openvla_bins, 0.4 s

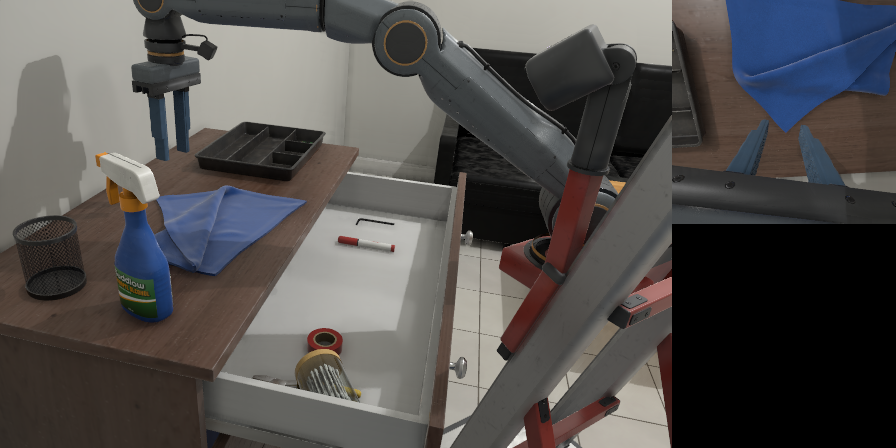R -313 -143 1044, -7 89 45, -43 38 -82, 47. Camera 628, 5 -89 -45

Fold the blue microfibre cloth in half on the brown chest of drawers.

127 126 131 128 126 126 101
